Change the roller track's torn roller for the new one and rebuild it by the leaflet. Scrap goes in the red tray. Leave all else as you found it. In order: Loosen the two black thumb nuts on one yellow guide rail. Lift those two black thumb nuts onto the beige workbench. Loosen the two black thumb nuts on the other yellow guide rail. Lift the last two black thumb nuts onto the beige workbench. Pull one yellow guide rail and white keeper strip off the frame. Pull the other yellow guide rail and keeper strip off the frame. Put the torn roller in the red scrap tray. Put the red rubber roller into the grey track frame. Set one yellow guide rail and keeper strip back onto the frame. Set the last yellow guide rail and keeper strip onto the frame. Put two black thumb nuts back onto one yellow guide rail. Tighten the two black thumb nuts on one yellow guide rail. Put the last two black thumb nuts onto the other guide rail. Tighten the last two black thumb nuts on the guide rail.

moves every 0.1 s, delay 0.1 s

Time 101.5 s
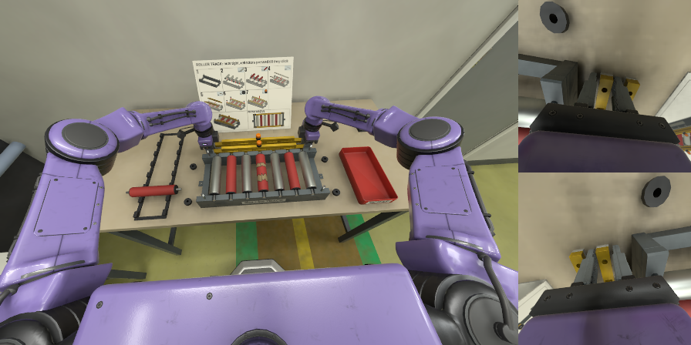C558 R551656379500600500509500400030e586571309 L447656370500600500492500600030e418566299 E496557

hold
R500496500 L500496500
R500490500 L500489500
R500477500 L500477500
R500465500e507486496 L500465500
R500452500 L500453500
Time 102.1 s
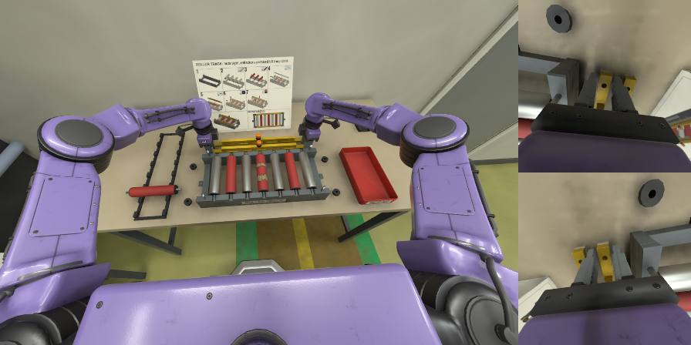C558 R551651379500600500509500400030e586569308 L447651370500600500492500600030e418564299 E496557

R499445499500501500500 L499445499
R496445496500504500500 L496445495
R490451491500509500503 L490451489500500500506e483474485
R479465482500519500500 L480465479
R469478474499528500505 L470478469499500499506
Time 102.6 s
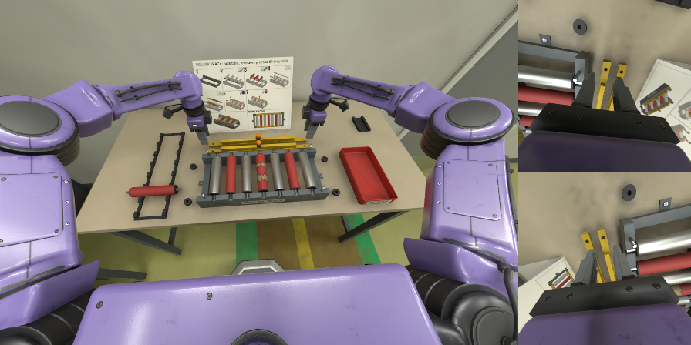C558 R548628376500600501498501400033e589556305 L444628367500600501492499600036e411550292 E496557

R460490467499536500500e494476494 L462490461
R456496463499540500500e490477495 L457498456499499500505
R454500461500542500500 L456501453
R454501461500542500505 L456502452499500500505
R453501461500542501500 L456501452499500500500
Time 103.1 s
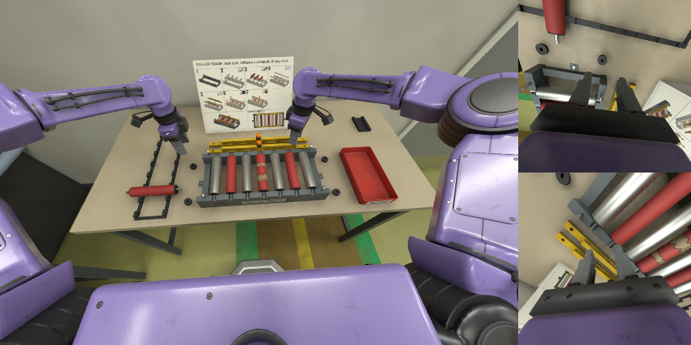C558 R529626360501600501443501418041e584544302 L427625348500600501491499600050e392544276 E496557

R453501460499543501503e472475495 L455502452499500500505e458508451
R453501460499543501500e469476494 L455502453e459514449
R455501461499542500500e466477493 L456503453499500500504e462521447
R458503464500539500500e464479492 L460506457e467525450
R464507469500534500503 L465511462
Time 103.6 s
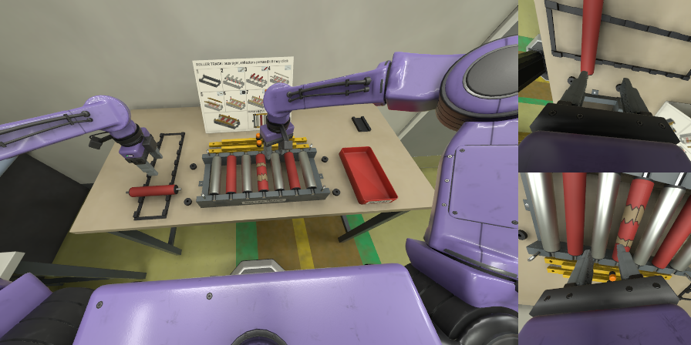C558 R511626345500600500407500462044e573535300 L409626329500600501491499600059e378548257 E496557

R474512478500525501500 L475519472
R484516487500515501500 L485525483
R493517494499507501500 L493525492
R498514498 L498520497
R500508500 L500511499
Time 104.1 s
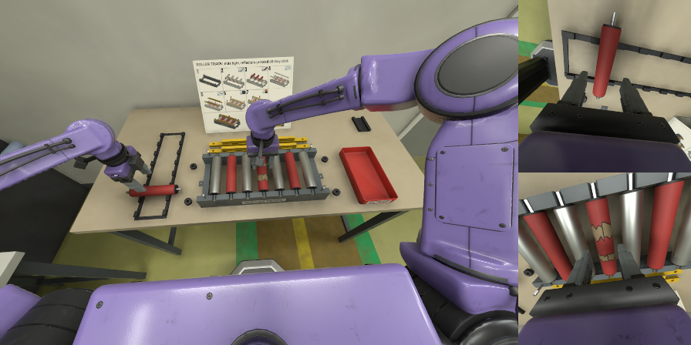C558 R502632337500600500400500491047e562531298 L401634320501600500491500600059e370558244 E496557

L500505499
hold
hold
R500500500
hold
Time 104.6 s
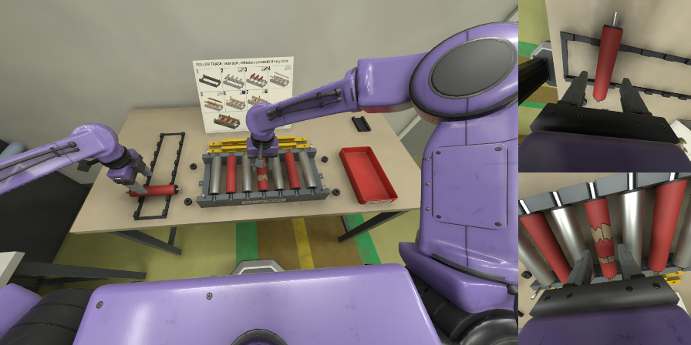C558 R502633337500600500400500491047e561532299 L401636320500600500491500600059e370559245 E496557

hold
R500503500 L500505500
R500508500 L500511500
R500516500 L500521500
R500522500501500500500 L500528500
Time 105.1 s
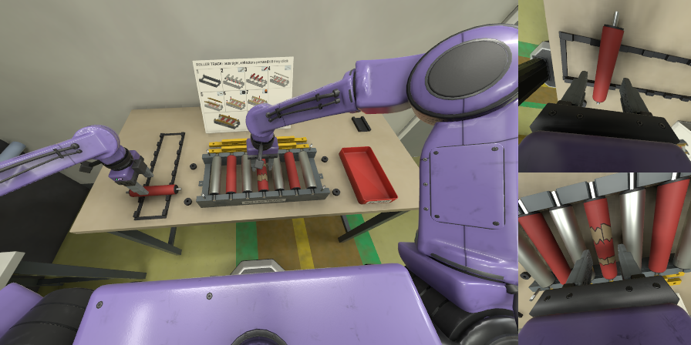C558 R502635337500600500400500491047e561533300 L401639320500600500491500600059e370559246 E496557

R500524500e494511507 L500533500
R500523500e495511507 L500532500
R500518499e496510506 L500525500
R500513500e497507504 L501517500
hold
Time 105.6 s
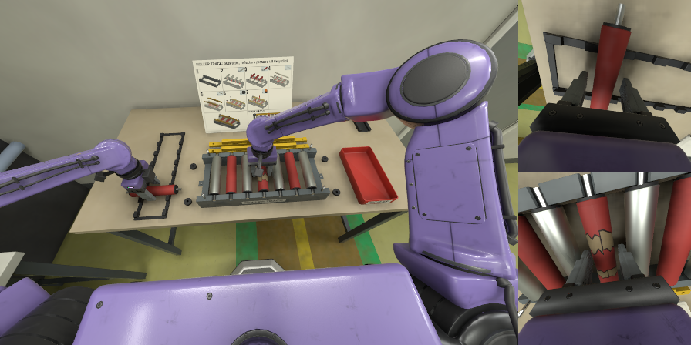C558 R502644337500600500400500491047e558537302 L401652320500600499491501600059e371560250 E496557

L500503499
hold
L500500500
hold
R501500500500500500460 L500500500500500500460
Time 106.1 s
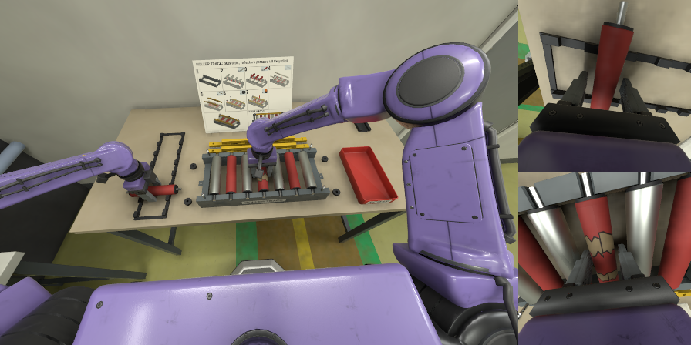C558 R502645337500600500400500491047e558538303 L401653320500600500491500600059e371560251 E496557

R501500500500500500460 L500500500500500500460
R500500499500500500463 L500500500500500500460
L500500500500500500490
L500500500500500500490
L500500500500500500490
R500500500
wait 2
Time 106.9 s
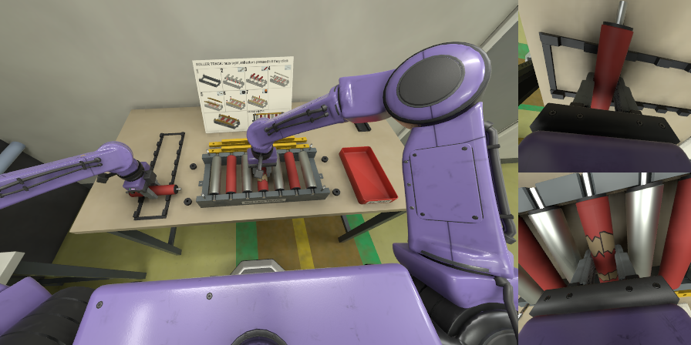C558 R502645337500600500400500491037e558538303 L401653320500600500491500600037e371560251 E496557

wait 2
R500496500 L500497500
R500491500 L500493500
R500481500 L500485500
R500472499 L501477499
R500466499 L501465499e497498488
R500464499 L501456499e497497486
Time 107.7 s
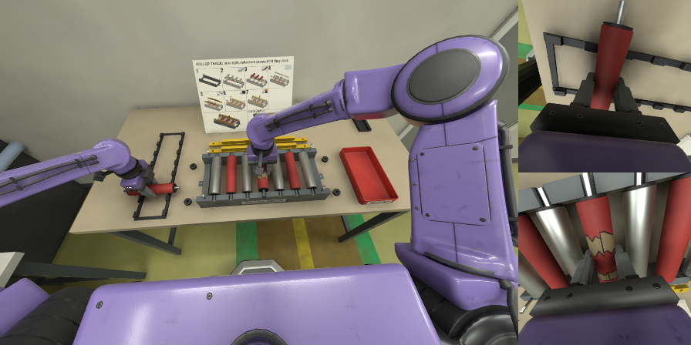C558 R502640336500600500400500491037e560535300 L401649320500600500491500600037e371559249 E496557

R503465500 L503448500500499500500e498494487
R508469500 L508446501500497500500e502486493
R522476501 L521454503500491501500e507477504
R537483501e533492490 L536467505499485501500e514469517
R553491502e543495489 L551482507499478500500
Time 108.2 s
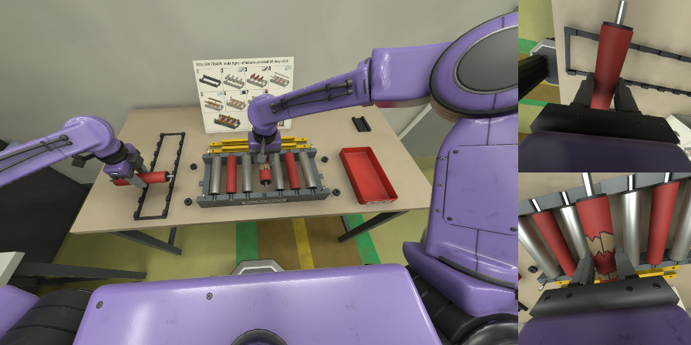C558 R507626337500600501400500491037e569528295 L405627321500600501484499599037e373553247 E496557

R563496503e548498487 L561492509499474500500
R568499503e549500484 L566497510500472500500
R568500502e548503481 L567498510501471500500
R568499502e547505479 L567499509501471499500
R568499502e546507478 L566499509501470499500
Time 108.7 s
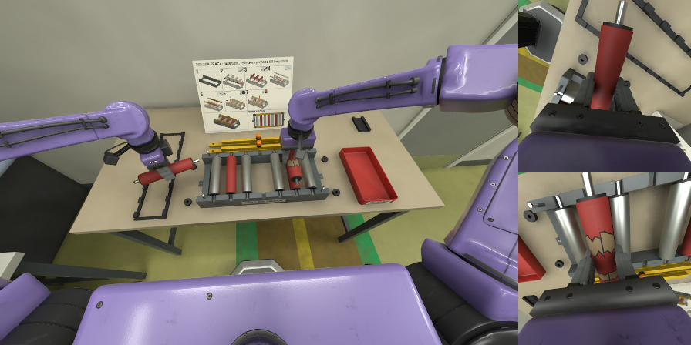C558 R530624338499600501400499491037e585528290 L428624324499600499451500587037e383540260 E496557

R569499502e544509477 L567499509500471499500
R569500502499501499500e542512475 L568499510500471499500
R569500502e540515474 L568499510501471499500
R569500502 L567499510501470499500
R569499503 L567498510501470499500
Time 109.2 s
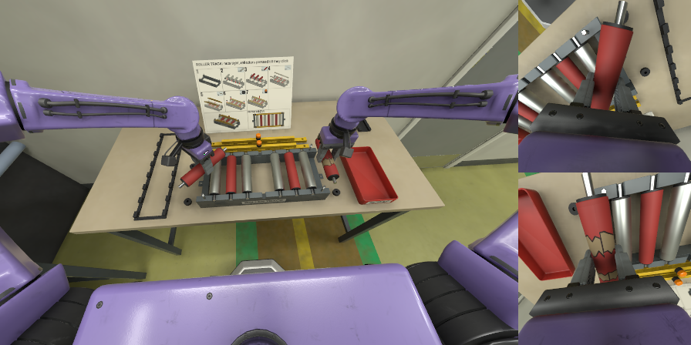C558 R563624340500600500400500492037e609534277 L460624329499600499416500554037e411528278 E496557

R569499503e531518474 L566498510501470499500
R569499503e529521475 L567499510501471499500
R568501502 L566500510501471499500
R563505502 L562503509501473499500
R556511502 L554507508501476499500e549512509
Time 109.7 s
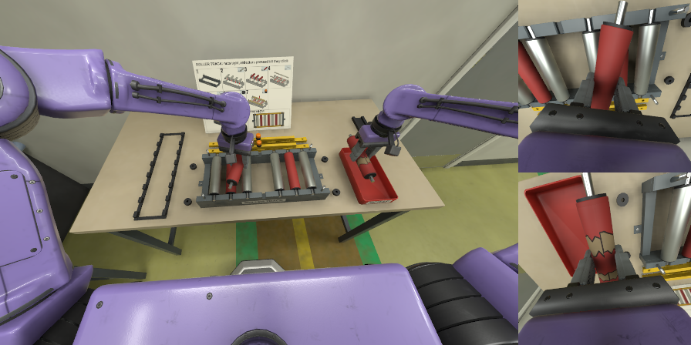C558 R590624342499600500400499492037e620541268 L486624334499600499401500516037e433527284 E496557

R540522502 L539517505500483499500e536516510
R525532501 L523525504500490499500e524517511
R511533501 L510526502e514514509
R504527500 L503520502501498499500e507510506
R501515500 L500511500
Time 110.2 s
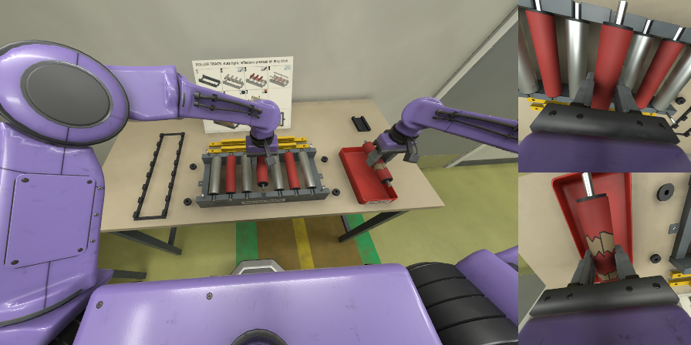C558 R606636343500600499400500492037e624549267 L502633336500600499400500492037e449534289 E496557

hold
R500500499501500500500
hold
hold
hold
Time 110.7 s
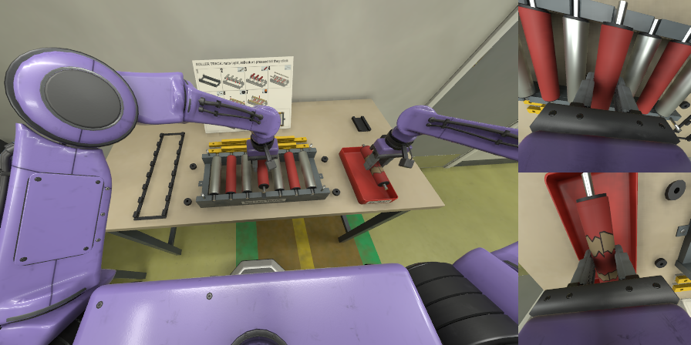C558 R607639343500600500400500492037e625550268 L502635336500600500400500491037e450534289 E496557

hold
R499501500 L500500500
R499505500 L500502500
R500511500 L499506500
R500515500 L499509500
R500517500 L499511499
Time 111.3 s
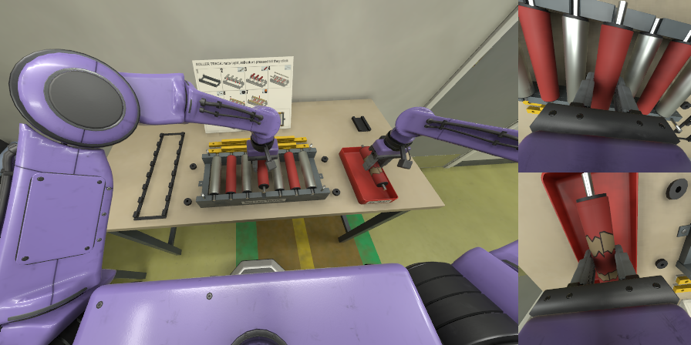C558 R607641343500600500400500492037e624550269 L502636337500600500400500491037e450535290 E496557

R499517500500499500500e500508507 L500512499
R499516500 L500512499
R499516499 L500512499
R500515500 L500512500
R500513500 L500511500
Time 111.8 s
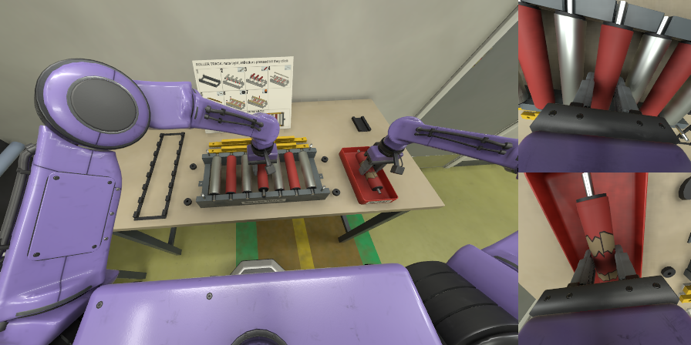C558 R607650343500600500400500491037e624553272 L502642337500600500400500491037e452538291 E496557

R500509500 L500508500
R500506499 L500505499
hold
hold
hold
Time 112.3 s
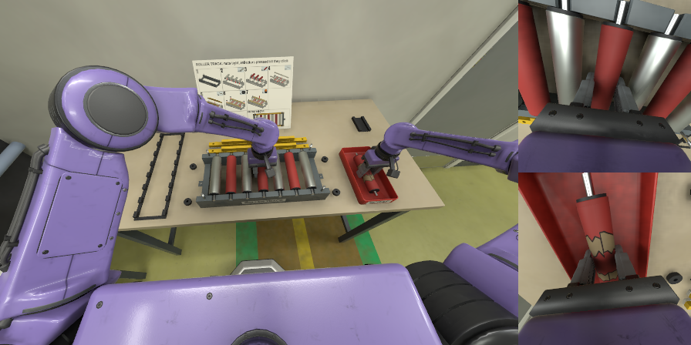C558 R607653343500600500400500491037e623554273 L502646337500600500400500491037e452539292 E496557

R499500500500500500510 L499501499500500501510
hold
hold
hold
R500499500 L500499500
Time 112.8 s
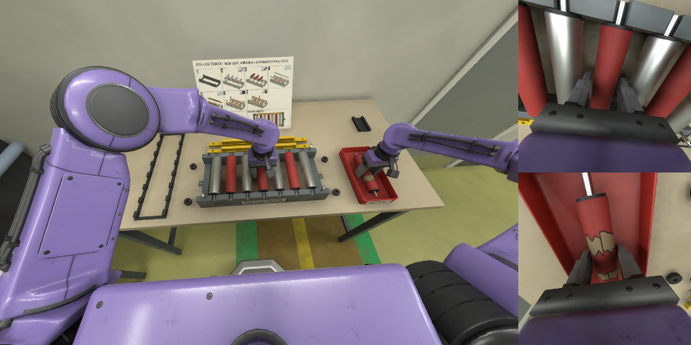C558 R607653343500600500400500491047e623554274 L502646337499600500400499491047e453539292 E496557

R500494500 L500496500
R500487500 L500491500
R500475499e503494490 L500484500
R500464499e504492486 L500477500
R500455499500498500500e503489484 L500471500500502500500
R499451500500495500500e501487486 L499466500500506500500
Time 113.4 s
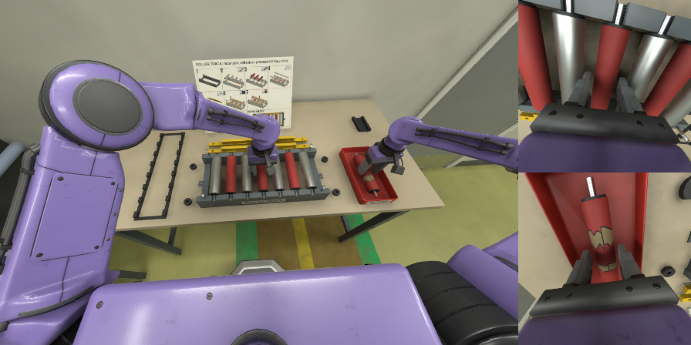C558 R607646343500600500400500491047e624552270 L502641337499600500400500491047e452537291 E496557

R493453504499487500500e499489492 L493465503499514500500
R486458509499478500496e494488502 L486466508499522500496
R473470518499470500500e487488517 L473475517499530500500
R461482526499464500500e480488529 L461485525500536500500
R452492532500462500497e475491539 L452494530500539500497
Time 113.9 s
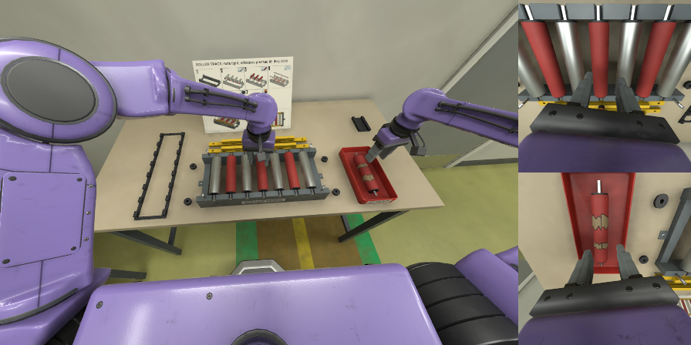C558 R602627346500600500405500469043e623547269 L498627339500600500401500515043e443532289 E496557

R447498536500460500494e471495542 L447499533500539500494
R445500536501460500500e468499543 L446500534500539500500
R445500536501460500500e466503542 L446500533500539500500
R445500536501460501500e464506540 L446500533500540501500
R445500536500460501495e462510539 L446500533500540501495
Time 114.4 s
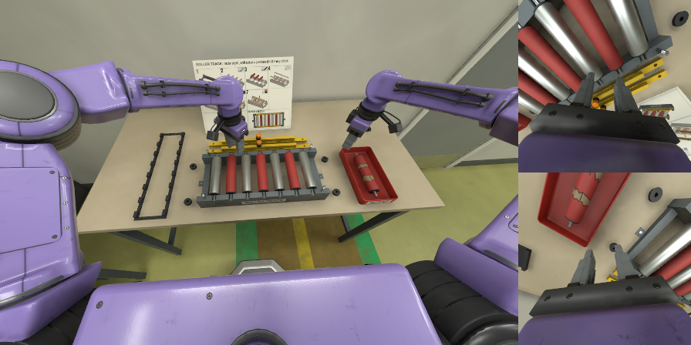C558 R580625360501600500439500421037e610545286 L476625353501600500426500568037e425540292 E496557

R445501536500461501500e460513537 L447501533500539500500
R447503535501462500500e459516535 L449503532501538500500
R453511531501467500500 L455511527501533500500
R463522524501473500500 L464521522501526501500
R478535515501483501500 L478535514500517501500
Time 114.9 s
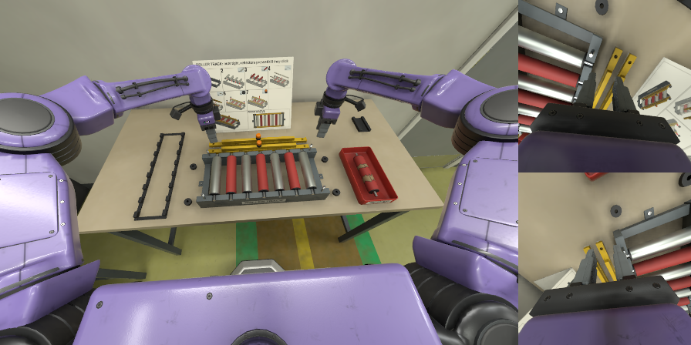C558 R557626375501600499493499400032e592551302 L453627366501600500476500597032e414552294 E496557

R490544508501491501497 L489543507500509501497e499528507
R498541504501497501497 L498540502500503500497
R500531502 L501530500501501500500
R501516501 L501516500501500500500
R500506500 L500507499
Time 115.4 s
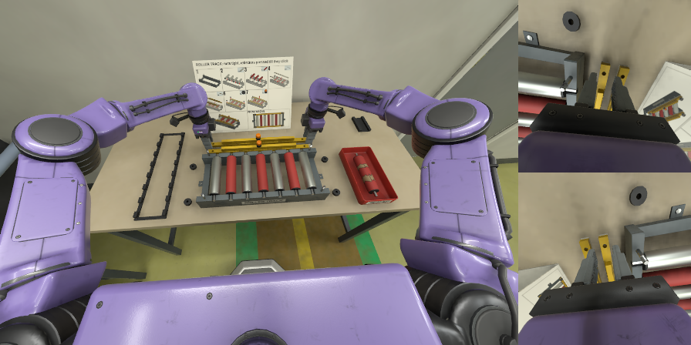C558 R551642379500600499509499400029e585560307 L447642370500600499491501600029e414562297 E496557

hold
hold
hold
R501504500 L500503500
R501508499 L500508500
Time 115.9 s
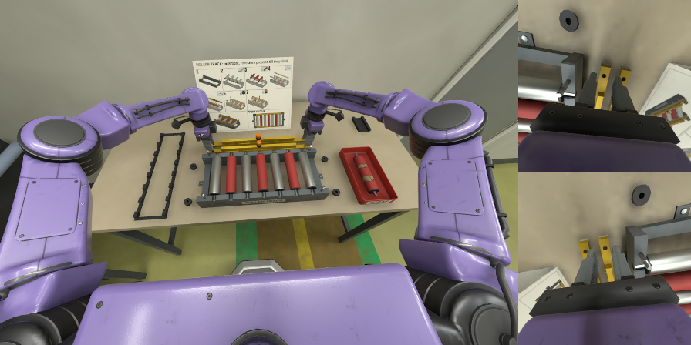C558 R551644379500600500509500400029e585561308 L447644370500600500491500600029e414563297 E496557

R501516499501500499500 L500516499
R500522500 L500521500
R499525500 L500524500
R500523500 L500523500
R500518500 L500519499
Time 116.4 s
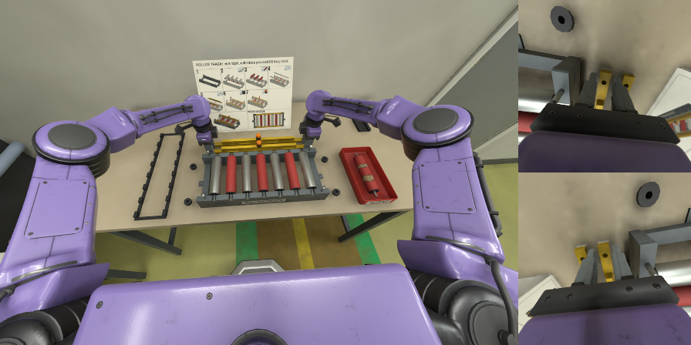C558 R551652379500600500509500400029e584564309 L447652370500600500491500600029e415566298 E496557

R500512500 L500512500
R500506499e501507501 L500506500
R500502500
hold
hold
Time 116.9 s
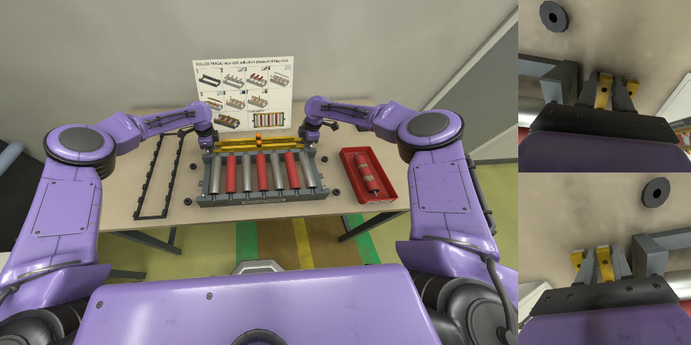C558 R551656379500600501509500400029e584567309 L447656370500600500491500600029e416569299 E496557

hold
R500500499500500500471 L500500500500500500471
hold
hold
R500500500
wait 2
R500496500 L500496500
R500489500 L500490500
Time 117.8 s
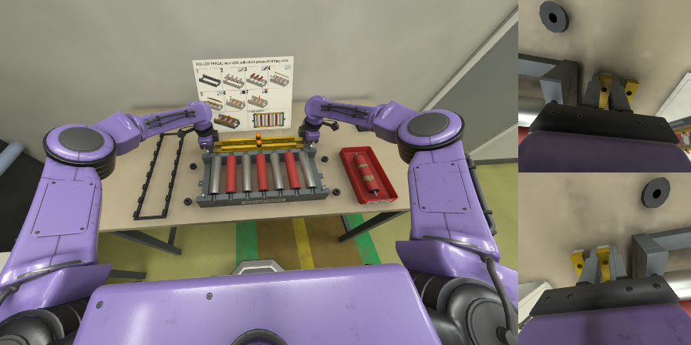C558 R551656379500600500508500400020e584567309 L447656370500600500491500600020e416569299 E496557

R500475500 L500476500
R500462499 L500462499
R500449499 L500448498
R500441498 L500441498e493473492
R501441494e510473489 L500441493
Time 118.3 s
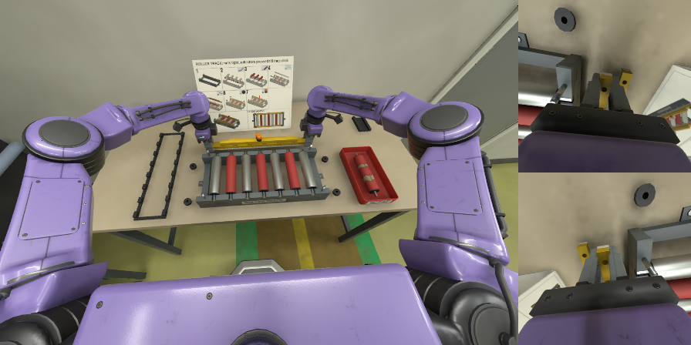C558 R551645379500600501508501400020e585560307 L447644370500600500491500600020e414562297 E496557

R501447486 L500447487
R502462472 L501462472
R503476457 L503476457
R504489445 L504488444e467477472
R504495437e539485467 L504495437e466481470
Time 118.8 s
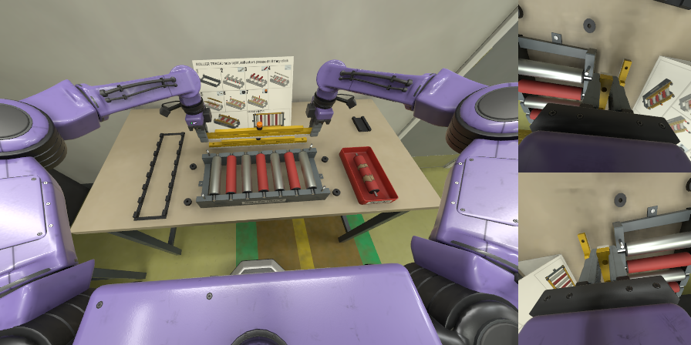C558 R552625371501600501508501400020e593548300 L448625362500600501491499600020e408550290 E496557

R504498435e538490466 L504498435e468485470
R504500434e537494465 L504500434e471487469
R504500434e534498464 L504500434e473489470
R505500434 L504500434e475492470
R504501436 L504501436
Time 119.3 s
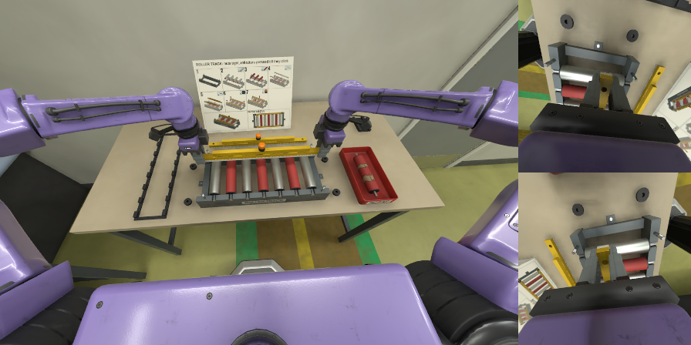C558 R554624344501600502508501400020e610543285 L450624335499600501491499600020e394543277 E496557

R504503439 L504503440
R503508451 L503508451
R502512464 L502512464
R501514480 L501514480
R500513492 L500513491
